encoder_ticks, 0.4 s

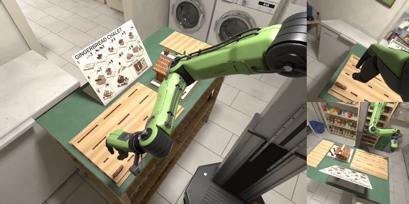R joints -14 49 117 -100 106, 367 -486 204, 15 -17 -97, 0 -99 17, 7, tips 15 31 124, 15 62 125, 6 44 74, -10 40 66. Torso joints 903. Base. Camera 516 -221 836, -51 -36 -78, -57 82 -1
1893,2609,3375,906,3251,7,15,31,124,15,62,125,6,44,74,-10,40,66,903,0,0,2048

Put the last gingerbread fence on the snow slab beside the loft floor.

1889,2611,3378,906,3255,7,15,31,124,15,62,125,6,44,74,-10,40,66,903,15,0,2048
